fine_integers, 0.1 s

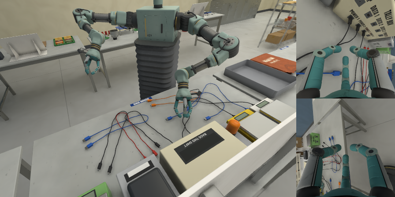R 502 -335 223, 74 0 -67, -67 0 -74, 27, tips 0 -21 146, 19 11 147, -18 11 147. L 580 310 82, 74 21 -63, 61 16 77, 26, tips 0 21 146, 18 -11 146, -18 -11 146. Base. Camera 1169 329 670, -72 -28 -63, -33 94 -4
50246,-33464,22339,-17292,17278,-7659,2688,0,-2144,14628,1857,1081,14680,-1839,1093,14684,58032,30988,8151,14881,19497,9281,2627,0,2086,14639,1843,-1052,14617,-1840,-1078,14634,0,0,0

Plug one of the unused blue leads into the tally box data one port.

50229,-33453,22356,-17287,17271,-7665,2688,0,-2144,14628,1857,1081,14680,-1839,1093,14684,55757,29979,8504,16679,17666,8201,2589,0,2082,14643,1822,-1052,14606,-1825,-1082,14639,-13,7,1
